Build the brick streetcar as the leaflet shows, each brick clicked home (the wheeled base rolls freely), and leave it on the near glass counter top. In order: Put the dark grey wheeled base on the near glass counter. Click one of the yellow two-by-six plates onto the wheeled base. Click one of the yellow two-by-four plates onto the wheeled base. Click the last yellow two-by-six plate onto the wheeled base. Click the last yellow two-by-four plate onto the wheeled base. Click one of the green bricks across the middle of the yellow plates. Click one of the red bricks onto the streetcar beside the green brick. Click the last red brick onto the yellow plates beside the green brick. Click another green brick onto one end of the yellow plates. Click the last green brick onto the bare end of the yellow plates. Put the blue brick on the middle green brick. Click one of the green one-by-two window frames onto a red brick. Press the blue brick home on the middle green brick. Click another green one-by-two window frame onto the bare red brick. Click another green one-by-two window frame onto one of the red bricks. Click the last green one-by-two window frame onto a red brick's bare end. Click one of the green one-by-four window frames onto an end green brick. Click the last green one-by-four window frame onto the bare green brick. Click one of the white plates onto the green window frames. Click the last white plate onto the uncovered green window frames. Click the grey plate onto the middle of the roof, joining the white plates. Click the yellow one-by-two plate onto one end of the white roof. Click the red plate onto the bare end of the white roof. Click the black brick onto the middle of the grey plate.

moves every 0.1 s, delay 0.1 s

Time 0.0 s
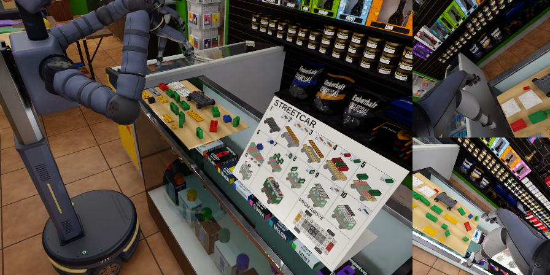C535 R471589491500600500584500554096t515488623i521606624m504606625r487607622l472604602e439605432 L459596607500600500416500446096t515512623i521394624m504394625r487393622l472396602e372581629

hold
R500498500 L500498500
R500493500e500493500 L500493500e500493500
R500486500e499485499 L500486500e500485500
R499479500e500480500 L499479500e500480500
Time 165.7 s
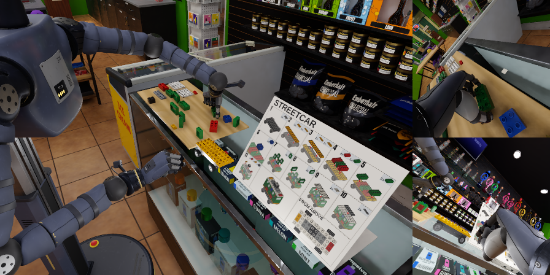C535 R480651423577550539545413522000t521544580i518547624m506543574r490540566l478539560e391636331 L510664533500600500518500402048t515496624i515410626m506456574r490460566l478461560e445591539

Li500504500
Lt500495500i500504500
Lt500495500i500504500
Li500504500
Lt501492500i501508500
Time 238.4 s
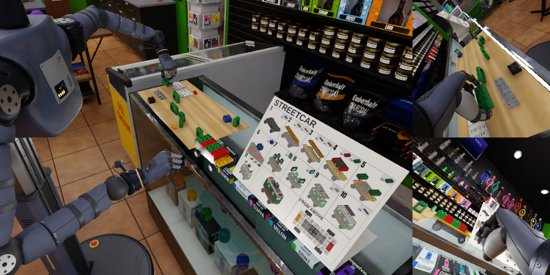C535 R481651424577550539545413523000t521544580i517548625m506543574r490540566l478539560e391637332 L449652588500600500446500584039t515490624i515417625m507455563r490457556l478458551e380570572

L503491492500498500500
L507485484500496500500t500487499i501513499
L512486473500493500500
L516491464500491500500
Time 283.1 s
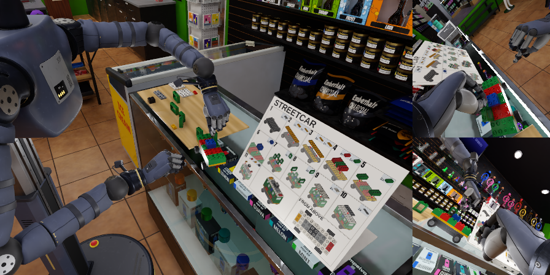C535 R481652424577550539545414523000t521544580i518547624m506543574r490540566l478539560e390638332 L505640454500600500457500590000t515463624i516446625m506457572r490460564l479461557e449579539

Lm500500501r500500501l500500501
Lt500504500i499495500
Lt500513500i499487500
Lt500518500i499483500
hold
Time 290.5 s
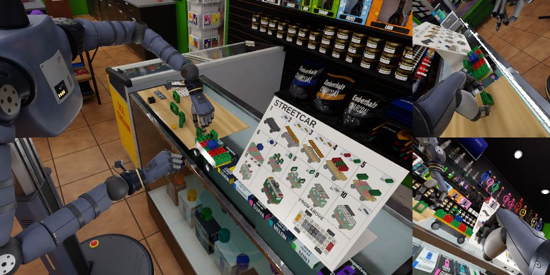C535 R481652424577550539545414523000t521544580i518547624m506543574r490540566l478539560e390638332 L493658486500600500450500586025t515481624i515426625m507456574r490460566l478461560e427583558

hold
L500502500
hold
hold
Lt500496500i500504500
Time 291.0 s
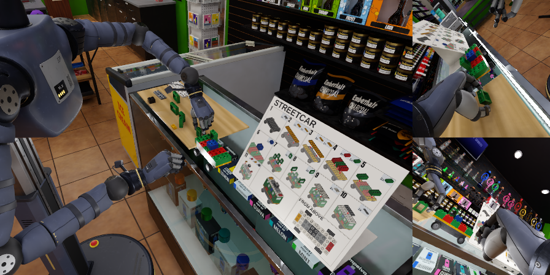C535 R481652424577550539545414523000t521544580i518547624m506543574r490540566l478539560e390638332 L493660486500600500450500586025t515481624i515426625m507456574r490460566l478461560e428584557

Li500505500
Lt500496500i500505500
Lt500497500i500505500
Lt500497500i500505500
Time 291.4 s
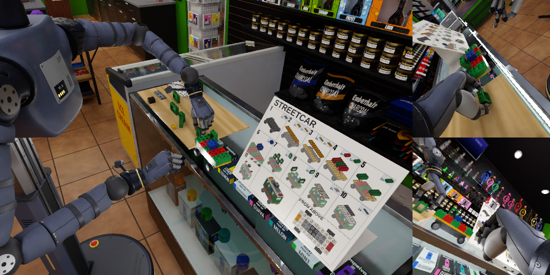C535 R481652424577550539545414523000t521544580i518547624m506543574r490540566l478539560e390638332 L493660486500600500450500586019t515477624i515430625m507456574r490460566l478461560e428584557

Lt500497500
Lt500494499i501508498
Lt502478494i504523492m500500498r500500497l501499498
Lt504464486i506534484m500500497
Li506534484m500500497r500500497l501500497
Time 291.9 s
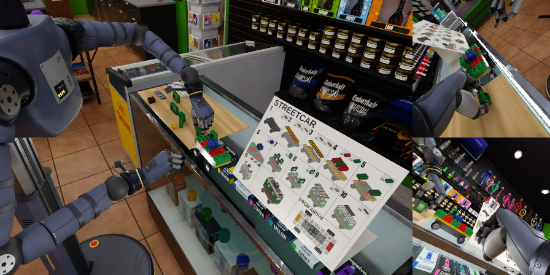C535 R481652424577550539545414523000t521544580i518547624m506543574r490540566l478539560e390638332 L493660486500600500450500586015t515476624i516434625m507456573r490460565l479461559e428584557

Lt504464486m500500497r500500497l501500498
Lt504466487i506532486m500500497r500500497l500500498
Lt503469489i505529488m500500497r500500497l500500498
L500497500t502474492i504525491m500500497r500500497l500500498
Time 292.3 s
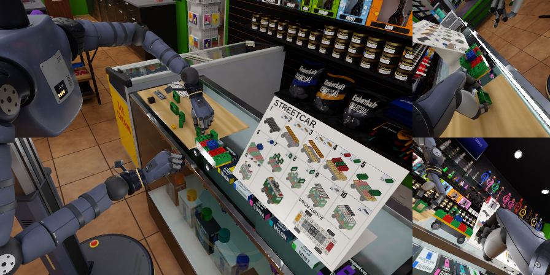C535 R481652424577550539545414523000t521544580i518547624m506543574r490540566l478539560e390638332 L493660486500600500450500586014t515475624i515435625m507456569r490460561l479460556e428584557

L500493500t502479494i503520493m500500497l500499498
L500487500t502482495i502518494m500500497r500499497l500499498
L499481500t502486496i503515496m500500497l500499498
L500476499t501487497i502513497m500499498l500499498
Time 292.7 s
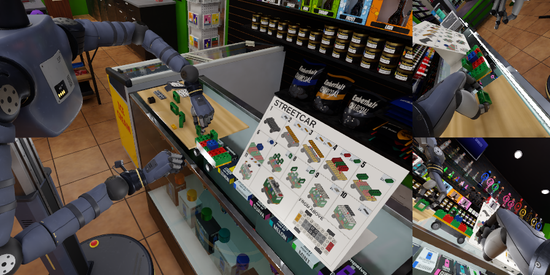C535 R481652424577550539545414523000t521544580i518547624m506543574r490540566l478539560e390638332 L493658486500600500450500586015t515475624i515434625m507456565r490460558l478459553e427583558

L500475499t501483496i502516495r500499499
L500484500t502479494i503521493
L500494500501500500500m500499499r500499499
Lr499499499
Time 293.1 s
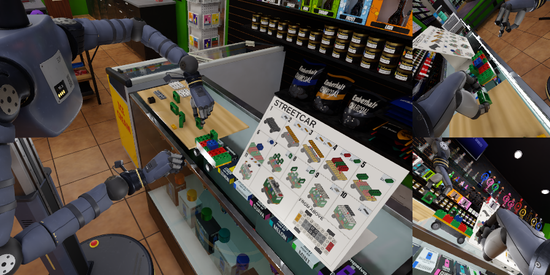C535 R481652424577550539545414523000t521544580i518547624m506543574r490540566l478539560e390638332 L493649486500600500450500586015t515475624i515434625m507455563r490458557l478459551e426580559

L500500500500500500500i503520493
L500498500t501482495i503518494r500499500
L500488500t501484496i503516495
L500477499t501485497i502515496
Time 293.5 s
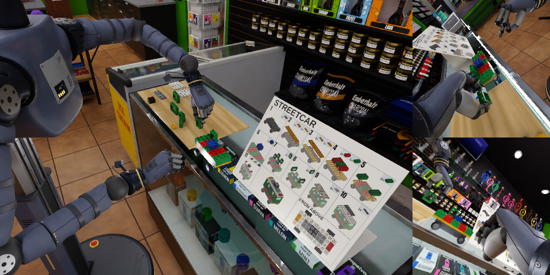C535 R481652424577550539545414523000t521544580i518547624m506543574r490540566l478539560e390638332 L493648486500600500450500586016t515475624i515434625m507455562r490458556l478458551e426579559

L503467496t501486497i502514496e500486502
L506464490t501487497i502513497e509485496
L515470476500501500500i502512497
L522482463499502500500t501488497
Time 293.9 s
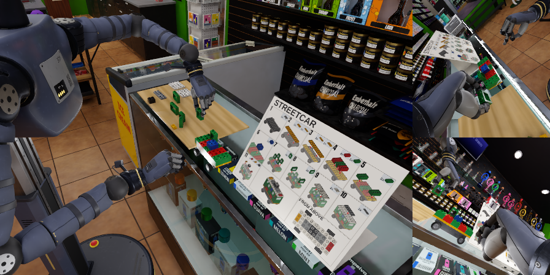C535 R481652424577550539545414523000t521544580i518547624m506543574r490540566l478539560e390638332 L494636484501600500450500586016t515475624i515434625m507455562r490457556l478458551e427574559

L527491456499502500500
L529497454500502500500
L528500454500502500500i502512497e537501462
L526503456499502500500e533502461
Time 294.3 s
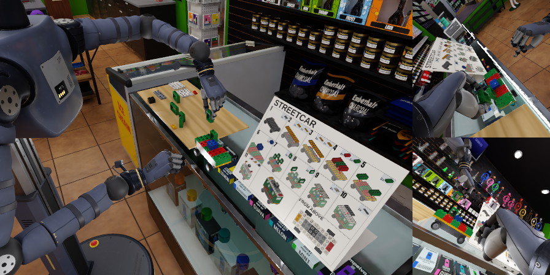C535 R481652424577550539545414523000t521544580i518547624m506543574r490540566l478539560e390638332 L505631467500600499452501588016t515475624i515434626m507455562r490457556l478458551e442574548

L524509461e527507463
L520517467499501499500i501511497e520512468
L513524480e512513478
L506528491e505513488
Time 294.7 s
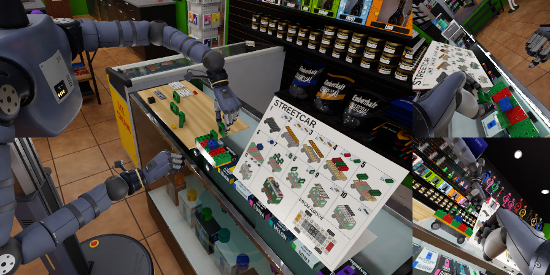C535 R481652424577550539545414523000t521544580i518547624m506543574r490540566l478539560e390637333 L515634450500600498454501589016t515475624i515434626m507455562r490457556l478458551e454577532

L501525499
L499518500
L500510501
hold
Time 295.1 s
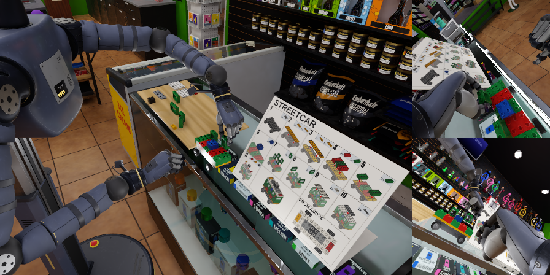C535 R481652424577550539545414523000t521544580i518547624m506543574r490540566l478539560e390637333 L517644448500600498454502589016t515475624i515434625m507455562r490457556l478458551e455582528

hold
hold
L497500502500499500500
L495502503
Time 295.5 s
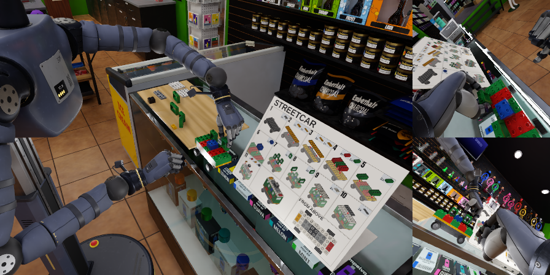C535 R481652424577550539545414523000t521544580i518547624m506543574r490540566l478539560e390637333 L517645447500600498454502589016t515475624i515434625m507455562r490457556l478458551e455583528

L495502503500499500500
L496502502
L497502500
L499503500
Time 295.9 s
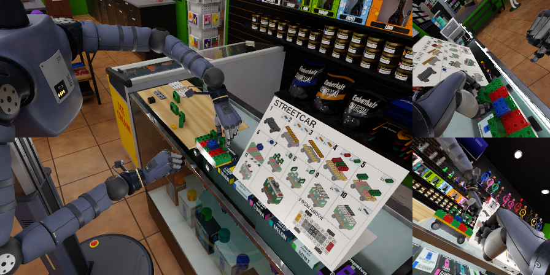C535 R481652424577550539545414523000t521544580i518547624m506543574r490540566l478539560e390637333 L515646449500600498453502588016t515475624i515434625m507455562r490457556l478458551e454582530

L500503500
L500502500
hold
hold
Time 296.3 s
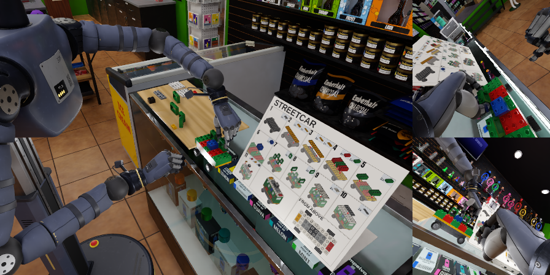C535 R481652424577550539545414523000t521544580i518547624m506543574r490540566l478539560e390637333 L515647448500600498453502588016t515475624i515434625m507455562r490457556l478458551e454583530

hold
L500501500
hold
Lt500489498
hold
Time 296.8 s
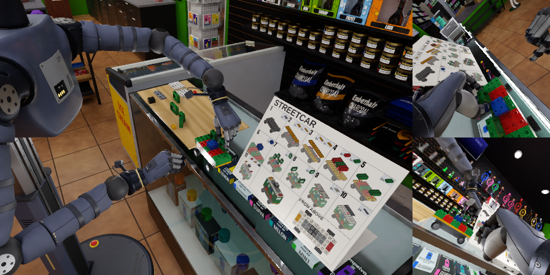C535 R481652424577550539545414523000t521544580i518547624m506543574r490540566l478539560e390637333 L515647448500600498453502588016t515475624i515434625m507455562r490457556l478458551e454583530

hold
L500501500
Lt501483496i503516495m500501501
Lt502478493i504522492
L500502500t502477493
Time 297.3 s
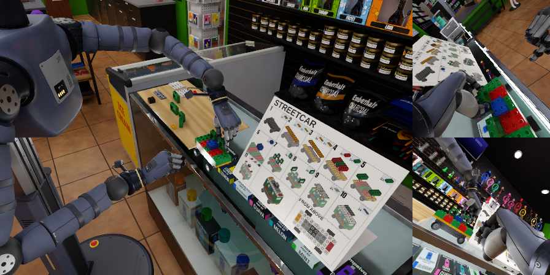C535 R481652424577550539545414523000t521544580i518547624m506543574r490540566l478539560e390637333 L515647448500600498453502588015t515475624i515434625m507455563r490457556l478458551e454583530

L500503500t502476493i503523492
L500504500m500499499
L500506500
L499508501
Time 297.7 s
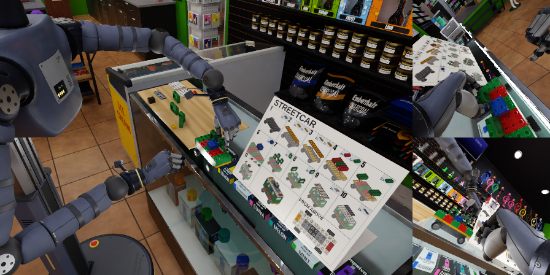C535 R481651424577550539545413523000t521544580i518547624m506543574r490540566l478539560e390637333 L515648448501600498453502588015t515475624i515434625m507455563r490457556l478458551e454583530

L499508501
L500509502
hold
L501508502
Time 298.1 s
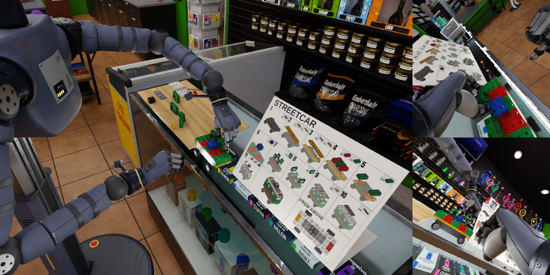C535 R481651424577550539545413523000t521544580i518547624m506543574r490540566l478539560e390637333 L515648448501600498453503588015t515475624i515434625m507455562r490457556l478458551e454584530

hold
L500508502
L498508501
hold
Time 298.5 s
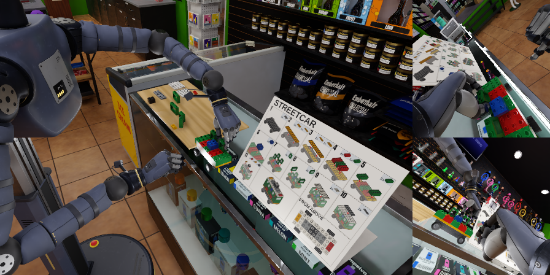C535 R481651424577550539545413523000t521544580i518547624m506543574r490540566l478539560e390637333 L515648448501600498453502588015t515475624i515434625m507455562r490457556l478458551e454584530

L499508501
L500507501
L500506501
L500504501
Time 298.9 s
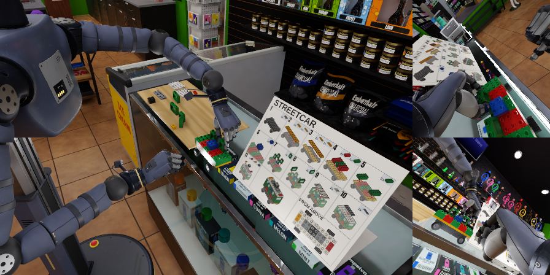C535 R481651424577550539545413523000t521544580i518547624m506543574r490540566l478539560e390637333 L515648448501600498453502588015t515475624i515434625m507455562r490457556l478458551e454584530

L500503501
L500502501
hold
L500502500
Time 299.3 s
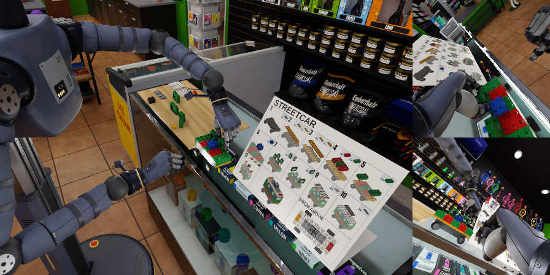C535 R481652424577550539545414523000t521544580i518547624m506543574r490540566l478539560e390637333 L515648448500600498453502588015t515475624i515434625m507455562r490457556l478458551e454584530

hold
hold
hold
Lt502479494i504520494
Lt501490498i502509498
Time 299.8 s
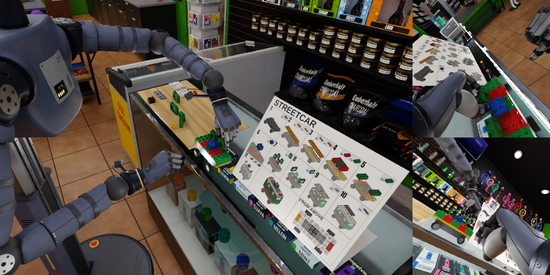C535 R481651424577550539545414523000t521544580i518547624m506543574r490540566l478539560e390637333 L515648448500600498453502588015t515475624i515434625m507455562r490457556l478458551e454584530

Lt500501500i499500500
Lt500502500i499499500
Lt500503500i500498500
Lt500503500i500496500
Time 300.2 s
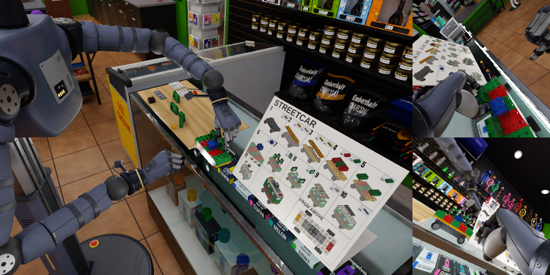C535 R481652424577550539545414523000t521544580i518547624m506543574r490540566l478539560e390637333 L515648448500600498453502588018t515477624i515433626m507455562r490457556l478458551e454584530

Lt500505500i500493500m500501504r500502502l500501502
Lt500503500i500495500m500502507r500501504l500501503
Lt500501500m499502507r500503505l501503504
Lm499500506r500501506l501501505
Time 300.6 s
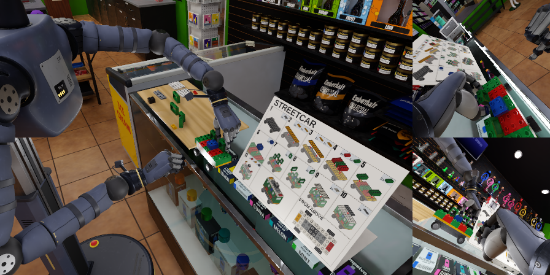C535 R481652424577550539545414523000t521544580i518547624m506543574r490540566l478539560e390637333 L515649448500600498453502588025t515481624i515426626m507456566r490459558l478459553e454584530

Lm500500505
L500499500m500500502r500499503l500499503
L500497500m500500502r500500502l500500502
L500493500r500500502
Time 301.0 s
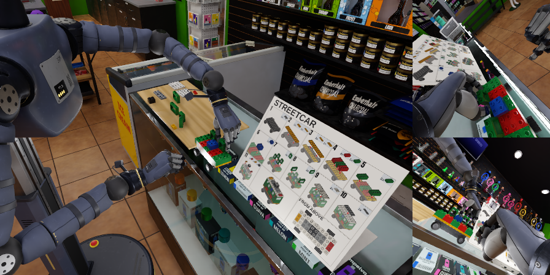C535 R481652424577550539545414523000t521544580i518547624m506543574r490540566l478539560e390637333 L515649448500600498453502588025t515481624i515426626m506457573r490460564l479460558e454584530

L500490500
L500484500
L500478501e501486503
L496477506
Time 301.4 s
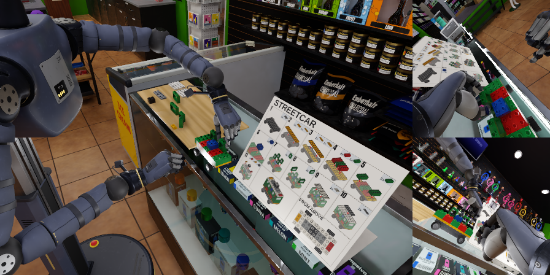C535 R481652424577550539545414523000t521544580i518547624m506543574r490540566l478539560e390637333 L515644448500600498453502588025t515481624i515426626m506457574r490460566l478461559e454582530

L491482515
L485489526
L480493536
L476497542
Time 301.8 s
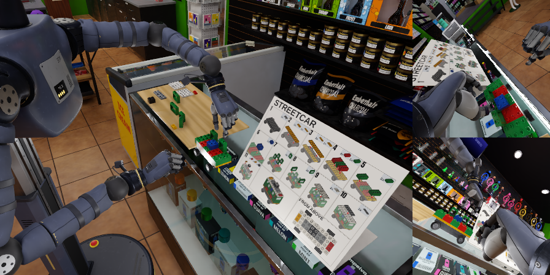C535 R481652424577550539545414523000t521544580i518547624m506543574r490540566l478539560e390637332 L511637454501600498453502588025t515481624i515426626m506457574r490460566l478461559e450577537

L474500546501499501500e467496536
L472502547e464494535
L472504547e462495532
L473507547
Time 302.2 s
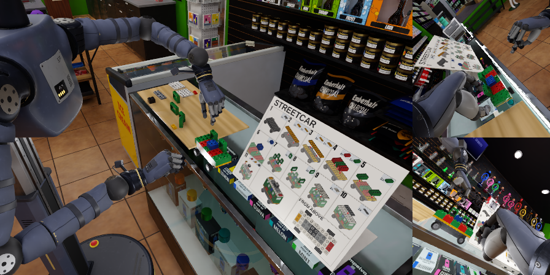C535 R481652424577550539545414523000t521544580i518547624m506543574r490540566l478539560e390638332 L501636473500600499452501588025t515481624i515426626m506457574r490460566l478461559e436576552

L473510547
L473513546
L473514546501500500500
L475514544
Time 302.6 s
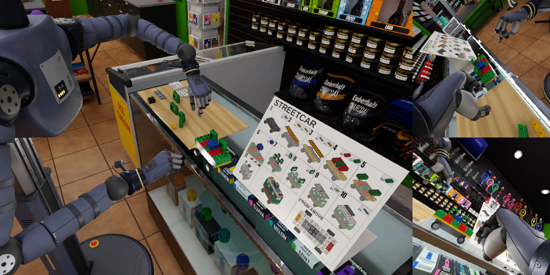C535 R481652424577550539545414523000t521544580i518547624m506543574r490540566l478539560e390638332 L489640494500600499452501588025t515481624i515426626m506457574r490460566l478461559e418576564

L477514541
L479513535
L483512529
L487511522501499501500
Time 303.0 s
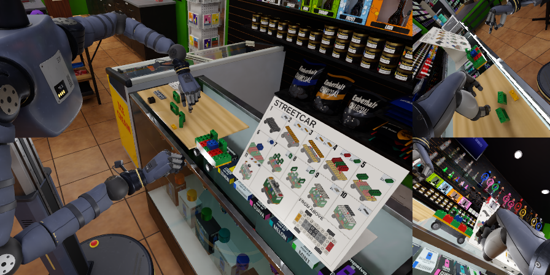C535 R481652424577550539545414523000t521544580i518547624m506543574r490540566l478539560e390638332 L479646511501600500452501588025t515481624i515426626m506457574r490460566l478461559e403575570

L491510516
L495507509
hold
hold
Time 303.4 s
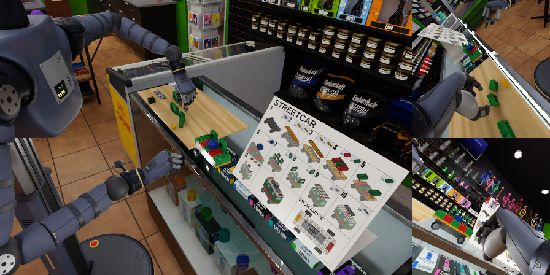C535 R481652424577550539545414523000t521544580i518547624m506543574r490540566l478539560e390638332 L475650519500600500451500587025t515481624i515426626m506457574r490460566l478461559e398574571

L500500500
hold
L500506500
L500514500
L500519500
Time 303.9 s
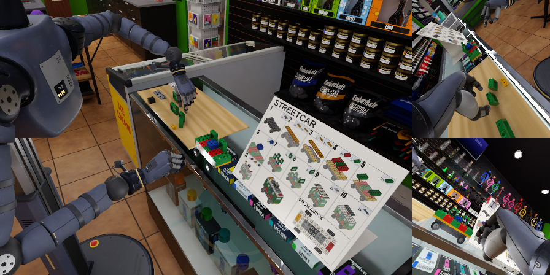C535 R481652424577550539545414523000t521544580i518547624m506543574r490540566l478539560e390638332 L474652519500600500451500587025t515481624i515426626m506457574r490460566l478461559e398575571

L500519501
L500515501
L500511500
L499507499
